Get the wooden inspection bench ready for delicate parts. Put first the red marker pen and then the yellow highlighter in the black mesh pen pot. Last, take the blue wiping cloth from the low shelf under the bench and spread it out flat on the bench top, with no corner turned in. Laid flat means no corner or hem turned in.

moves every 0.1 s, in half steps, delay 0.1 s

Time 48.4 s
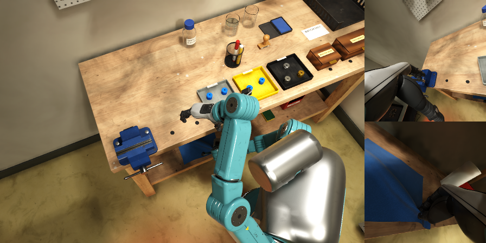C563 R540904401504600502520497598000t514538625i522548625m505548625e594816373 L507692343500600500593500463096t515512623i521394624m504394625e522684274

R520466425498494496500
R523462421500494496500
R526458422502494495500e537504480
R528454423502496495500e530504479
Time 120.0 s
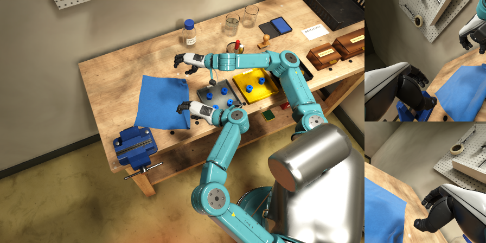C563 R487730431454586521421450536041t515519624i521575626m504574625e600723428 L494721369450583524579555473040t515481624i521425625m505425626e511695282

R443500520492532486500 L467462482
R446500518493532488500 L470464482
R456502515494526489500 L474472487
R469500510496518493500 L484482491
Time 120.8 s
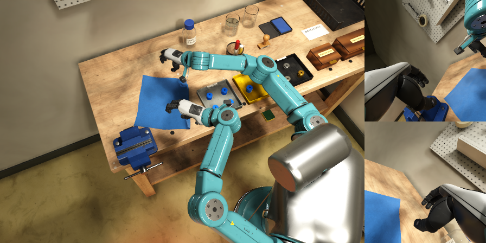C563 R473730436472593524430463561041t515519624i521575626m504574625e573718418 L485711364450583524579555473040t515481624i521425625m505425626e509691275

R500502470t500497500i500503500m500503500 L495484496
R501504440501496502500t500491500i500508500m500509500e500498500 L490464490
R502506417501492502500t500486500i500513500m500514500e500498500 L483450486
R504506407501492502500t500483500i500516500m500516500 L481446486
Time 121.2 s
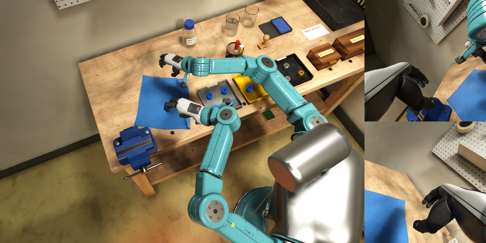C563 R473730428471592525429462559052t515514624i521580626m504580626e573718418 L484706363450583524579555473040t515481624i521425625m505425626e509690274

R503508401500490500500t500488500 L480442484
R503508401500490500500 L481440483
R504508400501492502500 L481440483
R503508401501492502500e473496480 L480442484
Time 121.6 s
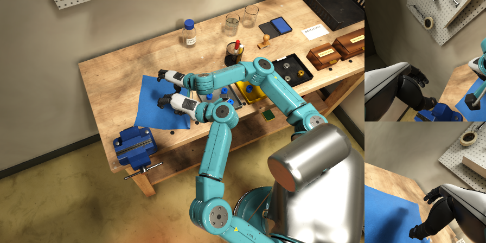C563 R474732406468592523426460554079t515499624i521594626m504594626e570719416 L479694359450583524579555473040t515481624i521425625m505425626e510685271

R503510401500490500500e472494479 L480444484
R504512407500490500500e471498477 L482446485
R504520429500494500500 L486458487
R505526451500496500500 L490472490
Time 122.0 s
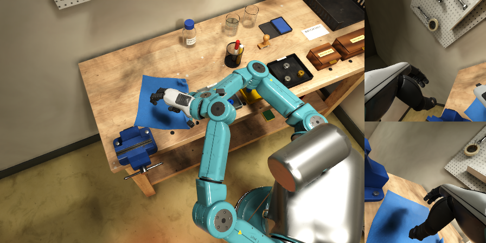C563 R474734385466591522423459549080t515499624i521594626m504594626e564719411 L475682356450583524579555473040t515481624i521425625m505425626e512681269

R507534471 L494482494
R507538483 L497486495501500502500
R508538489 L498490496
R507540492 L498494496
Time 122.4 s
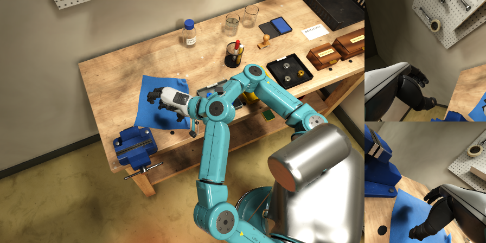C563 R476742379465591521422459548080t515499624i521594626m504594626e562722410 L474678354450583524579555473040t515481624i521425625m505425626e513679268

R508538493 L498494496
R506534494 L498494496
R504520498
hold
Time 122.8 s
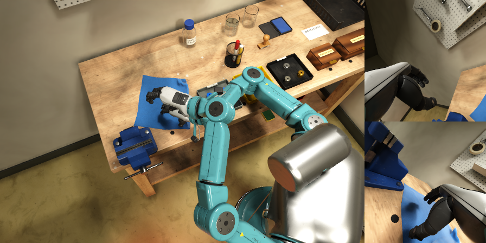C563 R477750378465591521422459548080t515499624i521594626m504594626e562727410 L473677354450583524579556473040t515481624i521425625m505425626e513679267

R500500500
hold
R502500499
R510498501
R518498504e513494511
R522498502500498500500e514492513
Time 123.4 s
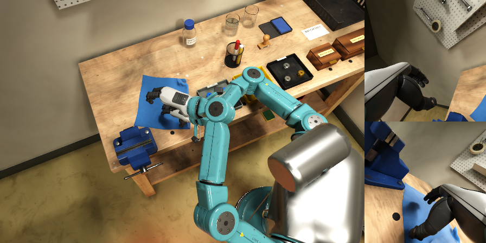C563 R478750378465591521422459548080t515499624i521594626m504594626e563727411 L473677354450583524579556473040t515481624i521425625m505425626e513679267

R522498502
R522498502
R522496502
R522496502
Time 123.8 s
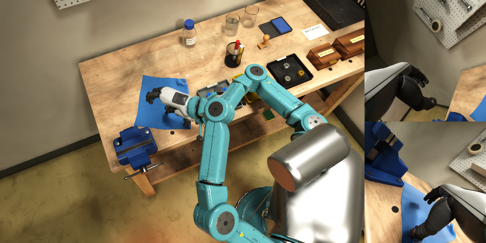C563 R483749379465591521422459547080t515499624i521594626m504594626e566726413 L473677354450583524579556473040t515481624i521425625m505425626e513679267

R521498505
R517498511500502500500
R514500517
R508502523500502500500
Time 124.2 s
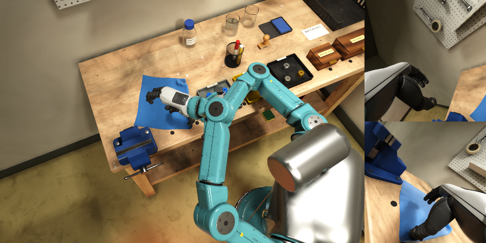C563 R487748380465591521422459547080t515499624i521594626m504594626e568726415 L473677354450583524579556473040t515481624i521425625m505425626e513679267

R505502525500502500500
R501502527500504500500
R500502525
R500502525500502500500
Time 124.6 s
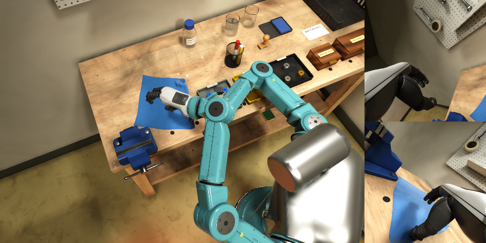C563 R489749385465591522423459549080t515499624i521594626m504594626e572727418 L473677354450583524579556473040t515481624i521425625m505425626e513679267

R501502527500502500500
R499502528500504500500
R499502528e516494509
R498502526500502500500
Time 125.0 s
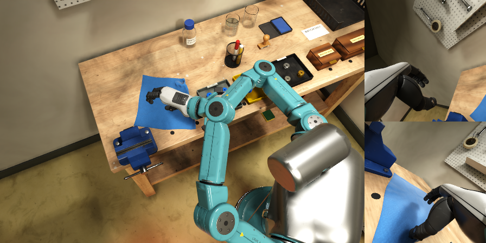C563 R489749391466591522424459551080t515499624i521594626m504594626e575727419 L473677354450583524579556473040t515481624i521425625m505425626e513679267

R500500525500502500500
R500500525500504500500
R498500526
R499500528500502500500
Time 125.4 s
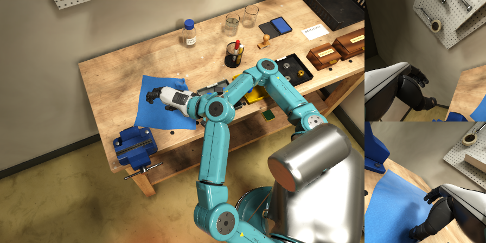C563 R488750396466591523425459552080t515499624i521594626m504594626e578727421 L473677354450583524579556473040t515481624i521425625m505425626e513679267

R499500528500502500500
R498500526500504500500
R499500523
R501500515
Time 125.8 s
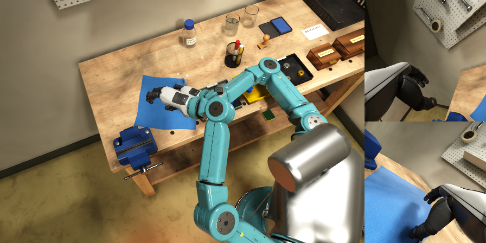C563 R488750402467591524426459554080t515499624i521594626m504594626e580727422 L473677354450583524579556473040t515481624i521425625m505425626e513679267

R501500506
hold
hold
hold
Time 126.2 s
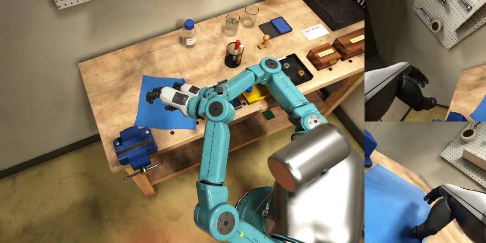C563 R488749404467591524426459554080t515499624i521594626m504594626e582727423 L473677354450583524579556473040t515481624i521425625m505425626e513679267

hold
hold
R499500510501502502500
R498498522504502503500
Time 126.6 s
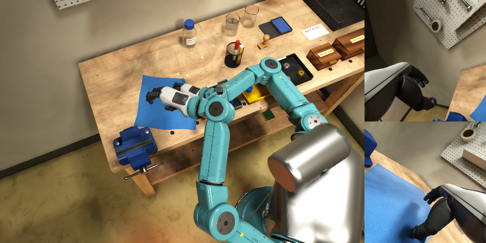C563 R488749405467591524426459554080t515499624i521594626m504594626e582727423 L473677354450583524579556473040t515481624i521425625m505425626e513679267

R499498528
R499500528501502502500
R499500528502504504500
R499500528
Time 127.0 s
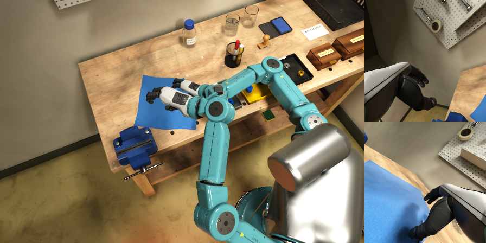C563 R488749410466590526428457555080t515499624i521594626m504594626e584727423 L473677354450583524579556473040t515481624i521425625m505425626e513679267

R500498525502502504500
R500498525e512494505
R499498528501502502500
R498498526504502503500
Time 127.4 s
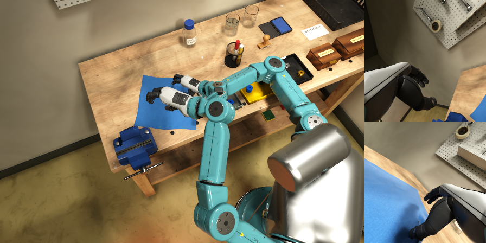C563 R488749416465589528430455555080t515499624i521594626m504594626e586727424 L473677354450583524579556473040t515481624i521425625m505425626e513679267

R498500526504502503500
R498500526501502502500
R498500526501504502500
R498500526
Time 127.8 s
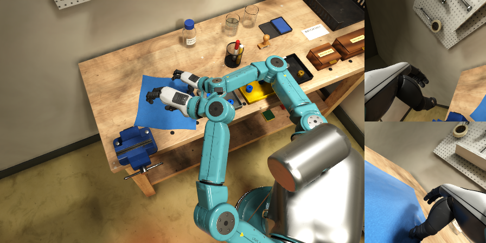C563 R487749422464588530431453556080t515499624i521594626m504594626e588727425 L473677354450583524579556473040t515481624i521425625m505425626e513679267

R497498524500502500500
R497498524500502500500
R497500524500502500500
R498500526500504500500
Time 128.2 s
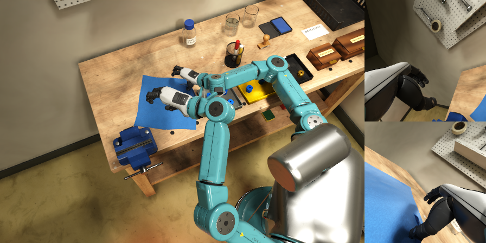C563 R487749428464588531432453557080t515499624i521594626m504594626e589728425 L473677354450583524579556473040t515481624i521425625m505425626e513679267

R499500523
R499500523
R500500525500502500500
R502500524500504500500
